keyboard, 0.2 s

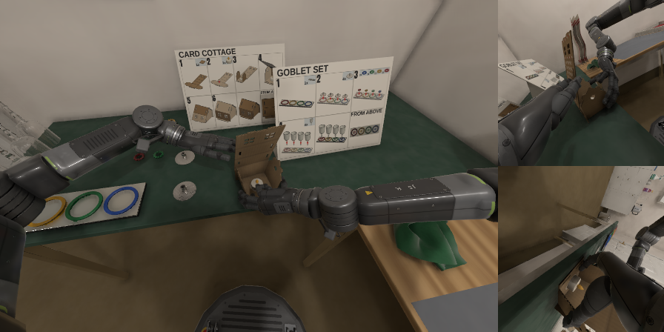R 42 447 285, -25 43 87, -89 25 -38, 96, tips 14 -16 121, 21 86 126, 4 120 123, -13 112 120, -21 39 60. L -93 403 331, 39 89 -25, -92 38 -11, 30, tips 56 -103 75, 26 -143 97, 4 -153 102, -18 -144 98, -40 -122 87. Base. Head 3 40. Camera 475, -1 76 64, 100 1 0

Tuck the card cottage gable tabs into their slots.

R> index 0 2 0 L> x1
